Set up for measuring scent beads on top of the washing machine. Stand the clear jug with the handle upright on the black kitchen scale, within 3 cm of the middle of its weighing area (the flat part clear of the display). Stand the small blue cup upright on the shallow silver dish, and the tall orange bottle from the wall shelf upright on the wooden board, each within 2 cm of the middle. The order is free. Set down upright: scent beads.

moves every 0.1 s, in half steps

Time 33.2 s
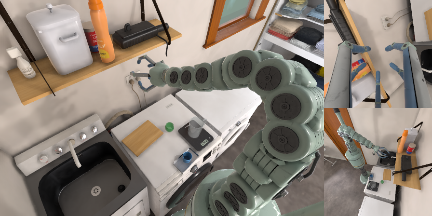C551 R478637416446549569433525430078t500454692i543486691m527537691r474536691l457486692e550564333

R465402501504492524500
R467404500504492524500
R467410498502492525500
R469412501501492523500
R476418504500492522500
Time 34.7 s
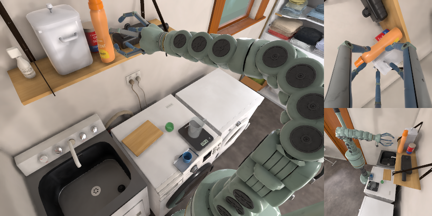C551 R461591415424523561438500422078t500454692i543486691m527537691r474536691l457486692e561562335

Rt500475504i540487501m515521504r485521504l459487501
Rt500456502i576475486m525534502r475534502l429477488
Rt500458498i569477478m525534498r475534498l429477476
Rt500476496i541487479m516522496r484522496l460487481
Rt500490497i518494486l482494487
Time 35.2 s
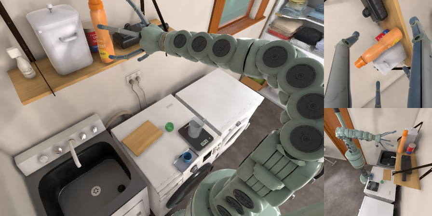C551 R461591415424523561438500422182t500402693i627459674m557578693r443578693l372458674e561562335

Ri510497492l490497491
Rt500499499l492497493
Ri503499498
R496500505t500508500m498497500r503497500
R484500513t500513500m494492500r506492500
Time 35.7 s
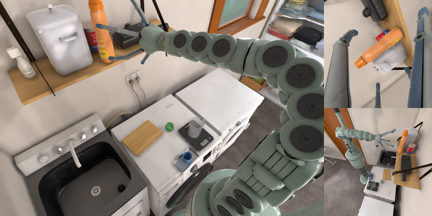C551 R461591415424523561438500422182t500400691i639455665m559581692r441581692l362455665e561562336

R473500520t500512500m493491500r507491500
R466500525t500508500m494491500r506491500
R464502526t500505500m494491499r506491499
R469500525t500504500m494491500r506492500
R476502518t500505500m494491500r506491500
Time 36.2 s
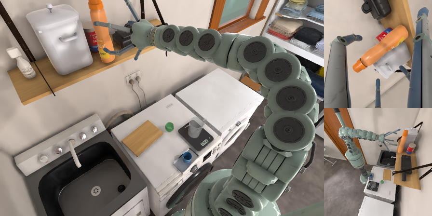C551 R454591422424523560438500422150t500417692i638455666m547565692r453565692l362455665e552563341

R487504509t500507500m493490500r507490500
R497500502t500508500m493491500r507491500
Rt500508500m493491500r507491500
Rt500508500m497496500r503496500
Rt500508500m497496500r503496500
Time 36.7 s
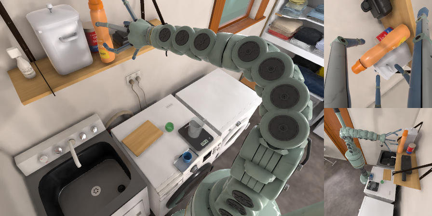C551 R451591423424523561438500422117t500430692i638455666m536550692r463550692l362455665e550563342

Rt500509500
Rt500501500m498497500
Rt500512499i497501502m491488499r509488499l505502505
Rt500501500i500500499m500499500r501499500l500500501
Rt500503500i501500499m500501500r501499500
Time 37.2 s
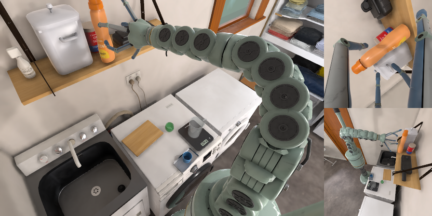C551 R451591423424523561438500422094t500443691i636456667m530542691r470542691l364456668e551563342

R497502502t500498500i503499498m504506500r496506500
R487504509l499500499
R478506517
R473504525
R470504527
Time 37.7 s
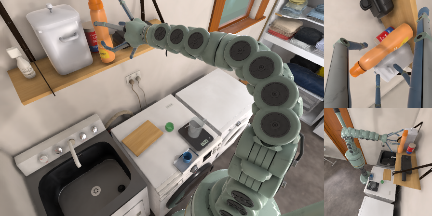C551 R447592427424523560438500422105t500441691i639455665m534547691r466547691l362455665e546565345

R468506528
R468504528
R468502524
R474498519
R478502514
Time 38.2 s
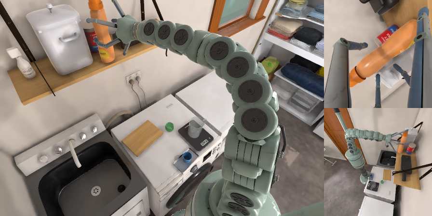C551 R439593434423523560438499421105t500441691i639455665m534547691r466547691l362455665e536569350

R486500512
hold
hold
hold
hold
Rt500505500m497496500r503496500
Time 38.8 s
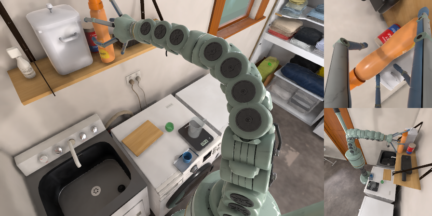C551 R437593435424523561438500422105t500441691i639455665m534547691r466547691l362455665e534569351

hold
Rt500505500m497496500r503496500
Rt500505500m497496500r503496500
Rt500505500m497496500r503496500
Rt500505500m497496500r503496500
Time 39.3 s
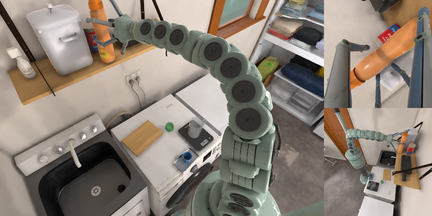C551 R437593435424523561438500422090t500449691i639455665m530541691r470542691l362455665e534569350

Rt500505500m497496500r503496500
Rt500505500m497496500r503496500
Rt500504500m497496500r503496500
Rt500505500m497496500r503496500
Rt500505500m497496500r503496500
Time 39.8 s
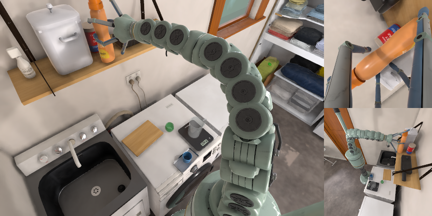C551 R437593435424523561438500422073t500457691i639455665m525535691r475535691l362455665e534569350

Rt500505500m497496500r503496500
Rt500505500m497496500r500501500
Rt500500501m497496500
Rt500510498i498501502m494492498r507491498l503501502
Rt500524493i494502505m488483495r514481495l508503507
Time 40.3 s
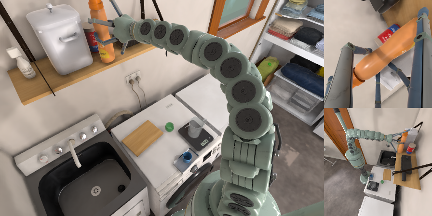C551 R437593435424523561438500422065t500462692i637455666m522530691r476533691l364456667e534569350

Rt500536486i491503508m482475490r519474491l509503507
Rt500535487i491503507l509503507
Rt500536487i491503507m482474490r518475491l509503507
R502492499i491503507m482475491l509503507
R505480497i491503506l510503506
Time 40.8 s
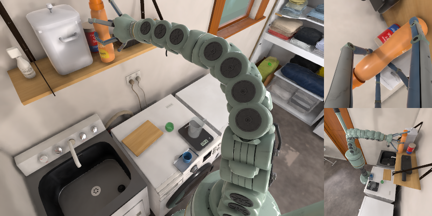C551 R437592435424523560438500422062t500463691i622460679m521530691r477531691l379461679e534569350

R508466494i490503506m482474491l510503506
R511460491i490503506m482474491l510503506
R510466493i490503506m482474491l509503505
R503482498i491503505m483474490l509503505
Rm483474490l507502503
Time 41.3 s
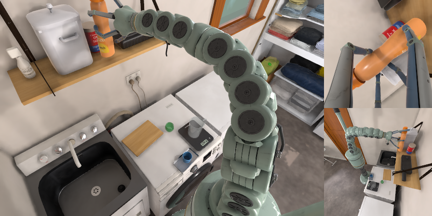C551 R439585434424523561438500422062t500463691i608465687m521529691r477531691l393465687e535564348

Ri496501501m483474490
Ri497501501m483474491
R507498493m483474491
R520498482m483474490
R535496472499500498500m483474490
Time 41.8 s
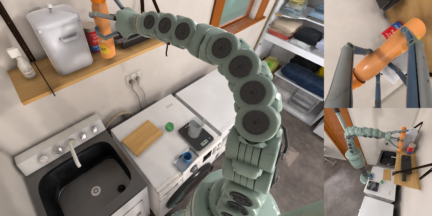C551 R441585431424523561438500422062t500463691i603467689m521529691r478531691l398467689e537564347

R546494465498500497500m483474490
R553496458m484473491
R562502449498500497500m484473491
R564526448495500496500m484473491
R554558462m484473491r517476492
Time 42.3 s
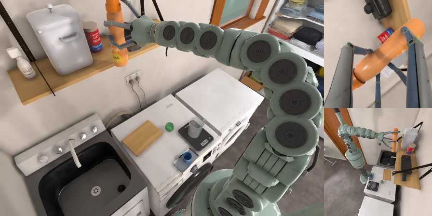C551 R457589419425525562436500423061t500463691i603467689m521529691r478531691l397467689e553558337

R533588481498502497500m484473491r517476492
R517604496498506497500m485473491r517476492
R510608501498508497500m485473490r516476492e502550528
R506610498497508499500m485473490r516476492e499558532
R507608500497510499500m485473490r516476492e489556531
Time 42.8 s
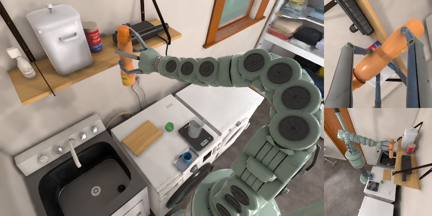C551 R461617418430526566431499427061t500463691i603467689m521529691r478530691l398467689e557572341

R504608499499510498500m486473490r516476492
R503608498498510497500m486473490r516477492
R504604502499510498500m486473490r515477492
R504608502499510498500m486473490r515477492e475572538
R505606504499510498500m487473490r515477492e478578539
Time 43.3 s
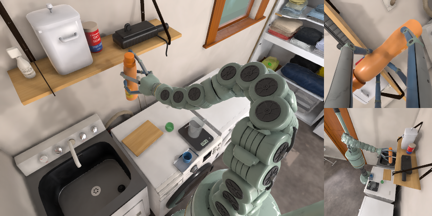C551 R462644419436526572425499434060t500463691i603467689m521529691r479529691l397467689e552590352

R507608500499510498500m487472490r515478492e474578536
R507608500497510499500m487472490r515478492e470580534
R505606504499510498500m487472490r514478492e468584531
R505606504499508498500m488472491r514478493e470586527
R506608501499506498500m488472491r514478493
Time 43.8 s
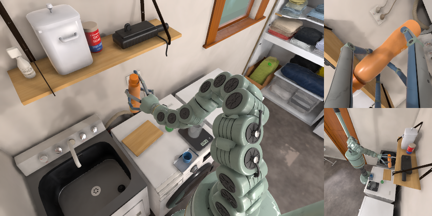C551 R465676420443526578419499441059t500463691i603467689m521529691r479529691l397467689e545614361

R506610501499506498500m488472491r514478493
R504610499m489471491r514478493
R504604499m489471491r513478493e473586510
R506602498499502498500m489471490r513478493e473584503
R509602499499504498500m489471490r513478493e465584497
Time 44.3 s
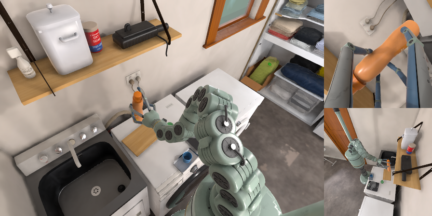C551 R466706421445526579418500443059t500463691i603467689m521529691r479528691l397467689e536638365

R506602494m490471490r513479493
R508592497m490470490r512479493
R506582498499502498500m490470490r512479493
R504572502499504498500m490470490r512479493
R504566499m490470490r512479493
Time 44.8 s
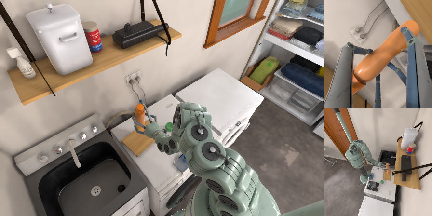C551 R468729420445526579418499443059t500463691i603467689m521529691r479528691l397467689e524657363

R504554502m490470490r511479493
R506548501m491470490r511479493
R504538502m491470490r511479493
R501524502m491469490r510480494
R500510500500502500500m491469490r510480494
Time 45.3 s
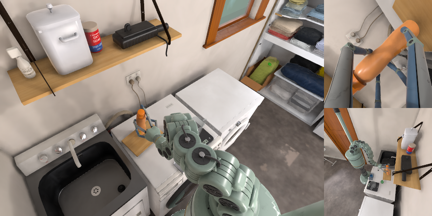C551 R469740421446527580417499444059t500463691i603467689m521528691r479528690l397467689e515667359

Rm491469490r510480494
Rm491469490r510480494
Rm492469490r509480494
R500502500495502496500m492469490r509480494
R498508501486502490500m492469490r509480494
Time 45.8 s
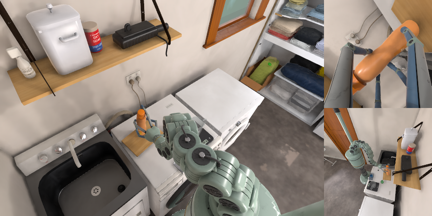C551 R469741421447530580417500445059t500463691i603467689m521529691r479528690l397467689e514667358

R496514501480500487500m492468490r509480494
R496516501483500489500m492468490r508480494
R498518501490500492500m492468490r508480495
R500520500m493468490r508481495
R500512500m493468490r507481495
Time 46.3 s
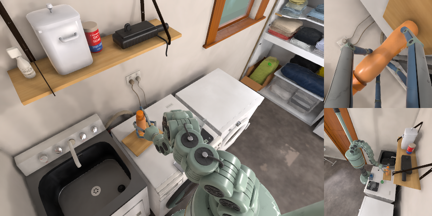C551 R468747421450542576417500445059t500464691i603467689m521529691r480528691l397467689e513662360

R500504500m493468490r507481495
Rm493468490r507481495
Rm493467490r507481495
Rm493467490r506481495
R500502500t500520494m494483496r504489498
R502502499t500502500m500498500r500499500
Rt500499500m500501500r500501500
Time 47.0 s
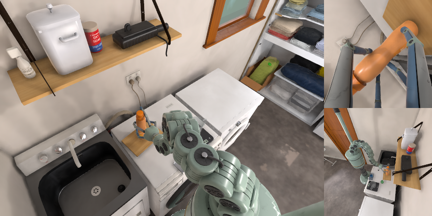C551 R468747421450542576416500445060t500462691i603467689m521529691r479529691l397467689e512662360

Rt500499500m501501500r499501500
R502502499t500499500m501501500r499501500
Rt500498500m501502500r499502500
R504500495t500492500i513496493m505507500r495507500l488496494
R508498487497498499500t500487500i523493487m508511500r492511500l480493490
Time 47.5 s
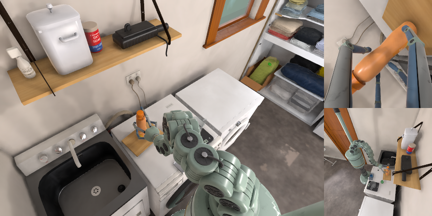C551 R469747420450542576416500445070t500457691i606465688m524533691r476533691l394466687e513663360

R515498476t500484500i524492485m510514500r490514500l475492485
R527498461499500498500t500484500i518494487m510514500r490514500l481494486
R533498445496500498500t500489500i512496490m508510500r492511500l488496490
R542496436496500498500r496506500l492497493
R544494433496498498500i504499496
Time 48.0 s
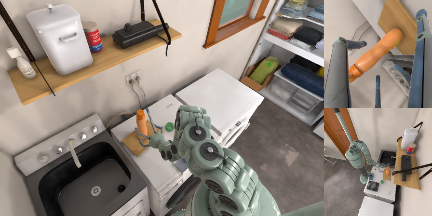C551 R478747406452546575416500445115t500436691i636456667m537551691r462552691l363455667e526661360

R544492435493498497500i502499498l498499498
R541490442494498499500
R534490449494498499500
R528492455
R521494467497498499500l498499498
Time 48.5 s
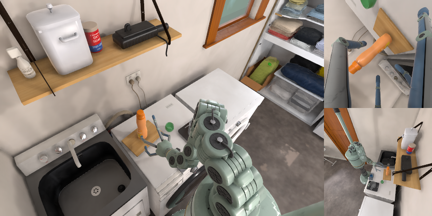C551 R488744392453551572416500445116t500436691i638455666m538552691r462552691l363456667e544664361

R515498476
R508500490
hold
hold
hold
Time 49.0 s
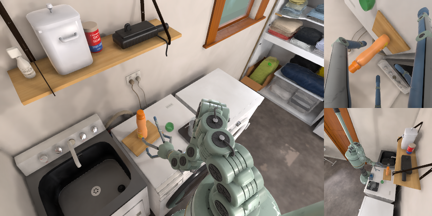C551 R489744390452551571417499445116t500436691i638455666m538552691r462552691l361455665e546665361

hold
hold
hold
hold
hold
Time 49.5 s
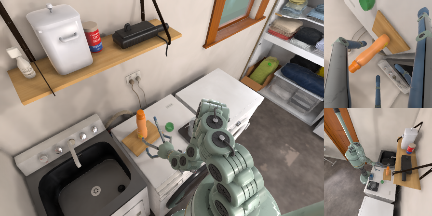C551 R489744390452551571417499445116t500436691i638455666m538552691r462552691l361455665e546665361

done
